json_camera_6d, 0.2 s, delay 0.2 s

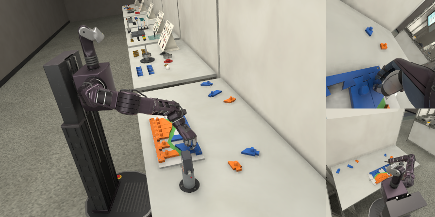R 129 180 1204, 9 89 45, 69 27 -67, 10, tips 13 26 105, 20 48 105, 5 48 106, -9 35 48, -18 32 45. Base. Camera 773, -13 -87 -47
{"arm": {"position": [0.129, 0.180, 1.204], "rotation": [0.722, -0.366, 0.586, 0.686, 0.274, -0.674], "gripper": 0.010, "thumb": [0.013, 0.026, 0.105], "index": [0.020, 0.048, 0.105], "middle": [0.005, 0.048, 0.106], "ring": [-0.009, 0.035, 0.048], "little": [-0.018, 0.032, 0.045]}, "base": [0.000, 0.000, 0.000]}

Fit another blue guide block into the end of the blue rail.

{"arm": {"position": [0.129, 0.179, 1.205], "rotation": [0.722, -0.366, 0.587, 0.686, 0.275, -0.673], "gripper": 0.032, "thumb": [0.013, 0.016, 0.105], "index": [0.020, 0.061, 0.106], "middle": [0.005, 0.062, 0.105], "ring": [-0.009, 0.035, 0.050], "little": [-0.018, 0.032, 0.046]}, "base": [0.000, 0.000, 0.000]}
